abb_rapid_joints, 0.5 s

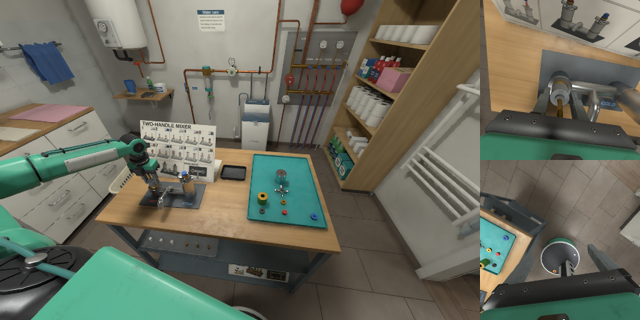R joints 99 83 -81 123 -79 105 -104, 420 -421 1142, 0 0 -100, -57 -82 0, 110. L joints 51 86 -66 98 85 -76 28, 468 595 915, 0 0 -100, 27 -96 0, 38. Torso joints 678. Base. Camera 133 30 1478, 71 26 -65, 35 -94 0
T_ROB_R: MoveAbsJ [99.5,82.9,-80.8,123.1,-78.7,104.6,-103.5], vmax, fine, tool0;
T_ROB_R: g_MoveTo 110.0;
T_ROB_L: MoveAbsJ [51.5,86.2,-66.1,97.9,85.5,-75.8,27.5], vmax, fine, tool0;
T_ROB_L: g_MoveTo 38.3;
Set_torso [678.2];
Set_base [0.0,0.0,0.0];

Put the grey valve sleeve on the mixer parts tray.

T_ROB_L: MoveAbsJ [51.5,86.1,-66.1,98.0,85.5,-76.0,27.7], vmax, fine, tool0;
T_ROB_L: g_MoveTo 29.2;
Set_base [-0.1,0.0,0.0];
